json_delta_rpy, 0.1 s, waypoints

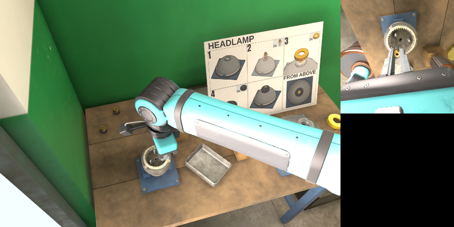R 676 192 134, 0 0 -100, 94 -33 0, 13. Camera 368 414 813, 47 -38 -80, -64 -77 -1

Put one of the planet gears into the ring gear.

{"arm": {"position": {"x": 1.7, "y": -1.8, "z": -7.6}, "grip": 0.00}}
